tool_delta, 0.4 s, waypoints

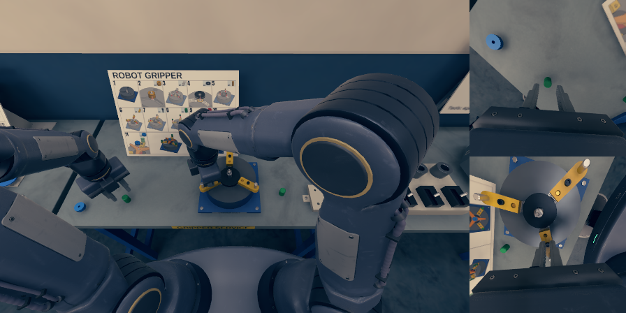R -74 544 299, 0 100 0, 35 0 -94, 8. L -353 586 281, 0 100 0, 71 0 71, 35. Base. Head 0 54. Camera 645, 0 81 58, 100 0 0

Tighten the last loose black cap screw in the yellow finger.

R500500501500500556515 L499500500500502499500 B500500500
